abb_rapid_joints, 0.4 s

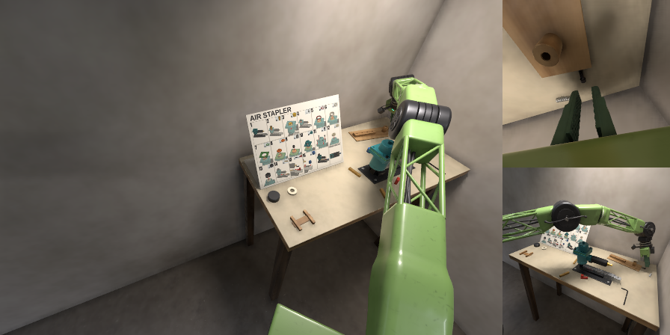R joints 1 72 33 -18 62 56, 1244 -91 27, 24 -29 -93, 77 64 0, 20. Torso joints 588. Base. Head 23 45. Camera 15 227 692, 65 28 -71, 40 -92 0
MoveAbsJ [1.1,71.7,32.7,-18.5,62.2,55.9], vmax, fine, tool0;
g_MoveTo 19.8;
Set_torso [588.5];
Set_base [0.0,0.0,0.0];
Set_head [23.3,44.9];

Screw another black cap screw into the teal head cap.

MoveAbsJ [1.0,71.5,33.5,-18.9,61.7,56.5], vmax, fine, tool0;
Set_base [-0.1,0.2,0.0];
